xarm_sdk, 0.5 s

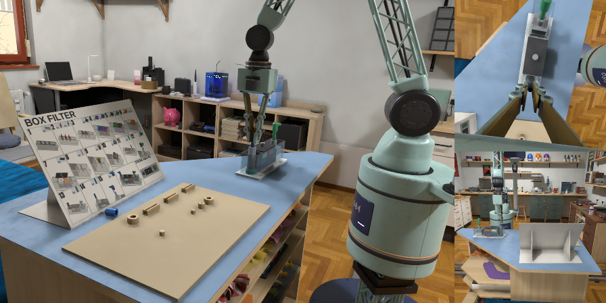R 484 -199 155, -1 1 -100, -81 58 1, 12. Base. Camera 751 1014 465, -14 -95 -29, -99 13 6
arm.set_servo_cartesian([483.9, -199.4, 154.8, 179.2, 0.0, -125.6])
arm.set_gripper_position(60)
base.move(0.0, 0.0, 0.0)

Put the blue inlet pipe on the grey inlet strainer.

arm.set_servo_cartesian([483.5, -199.3, 151.3, 179.3, 0.0, -125.6])
arm.set_gripper_position(0)
base.move(0.1, 0.1, 0.0)
